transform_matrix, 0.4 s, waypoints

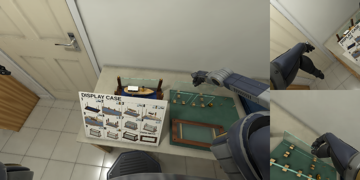R 490 -460 929, 0 0 -100, 95 -30 0, 0, tips 15 40 125, 24 55 126, 6 55 126, -10 40 66, -21 39 59. L 381 406 1232, 18 -11 -98, -85 49 -21, 96, tips 15 12 123, 21 -106 124, 4 -106 125, -13 -107 122, -28 -104 102. Base. Head -9 56. Camera 102 -10 1540, 54 -8 -83, -15 -99 0
right matrix: 0.304 0.953 0.002 0.490 0.953 -0.304 -0.002 -0.460 -0.001 0.002 -1.000 0.929; gripper: 0.000; thumb: 0.015 0.040 0.125; index: 0.024 0.055 0.126; middle: 0.006 0.055 0.126; ring: -0.010 0.040 0.066; little: -0.021 0.039 0.059
left matrix: -0.503 -0.845 0.181 0.381 -0.865 0.491 -0.107 0.406 0.001 -0.210 -0.978 1.232; gripper: 0.096; thumb: 0.015 0.012 0.123; index: 0.021 -0.106 0.124; middle: 0.004 -0.106 0.125; ring: -0.013 -0.107 0.122; little: -0.028 -0.104 0.102
base: 0.000 0.000 0.000
head: -0.149 0.986

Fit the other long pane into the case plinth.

right matrix: 0.305 0.952 0.002 0.490 0.952 -0.305 -0.001 -0.460 -0.001 0.003 -1.000 0.947; thumb: 0.016 0.050 0.122; index: 0.023 0.051 0.124; middle: 0.006 0.050 0.123; ring: -0.010 0.040 0.061; little: -0.021 0.039 0.055
